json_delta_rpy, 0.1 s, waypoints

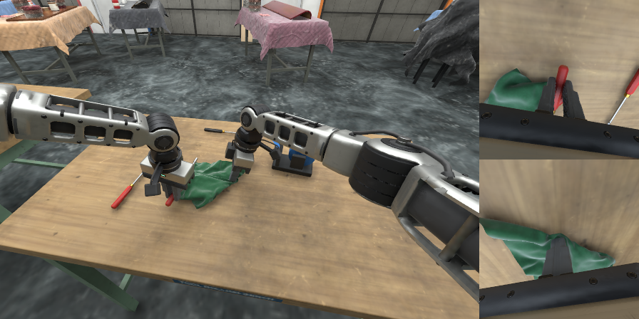R 538 42 866, -6 28 -96, -100 -6 4, 0. L 449 198 885, 3 12 -99, 23 96 12, 13. Base. Camera 122 4 1323, 73 3 -68, 5 -100 0

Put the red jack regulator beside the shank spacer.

{"right": {"position": {"x": -1.2, "y": -0.5, "z": -8.1}, "rotation": {"roll": -0.3, "pitch": 0.3, "yaw": 0.0}}, "left": {"position": {"x": -0.2, "y": 4.0, "z": 0.0}, "rotation": {"roll": 0.1, "pitch": 0.0, "yaw": -0.3}, "grip": 0.07}}
